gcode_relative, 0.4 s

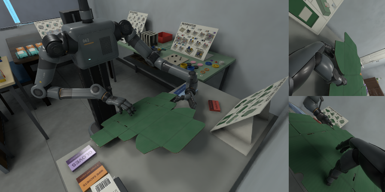R 417 -34 811, 43 20 -88, 80 37 48, 94, tips 16 -10 121, 29 101 125, 6 101 125, -17 101 121. L 652 183 875, -12 -99 -3, -96 11 24, 80, tips 17 1 123, 28 -94 125, 6 -95 124, -17 -95 121. Base. Camera 1012 -361 1458, -62 48 -62, 64 77 -4

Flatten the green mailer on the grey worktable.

T1 G91 G1 X6.1 Y1.6 Z-0.7 A-5.5 B11.3 C-0.2 S93.2
T1 M100 (thumb) 1.2 3.3 3.1
T2 G91 G1 X-1.9 Y-2.1 Z11.1 A0.0 B0.0 C-0.6 S79.4
